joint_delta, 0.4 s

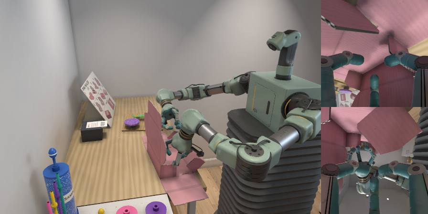R joints 55 49 -52 94 -74 81 21, 475 -125 127, -11 92 -38, -94 3 34, 20, tips 0 -19 132, 15 8 131, -15 8 131. L joints 79 32 -80 107 -132 91 123, 521 56 67, 22 -30 -93, 27 93 -23, 43, tips 0 28 131, 26 -15 133, -26 -15 132. Torso joints 307. Base. Camera 726 923 677, -15 -91 -38, -99 17 -1

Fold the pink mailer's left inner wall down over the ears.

R492496500489505502486506t500498501i503502502m497502501 L472502507481516472483505t500508507i500500500m500500500 B500500500
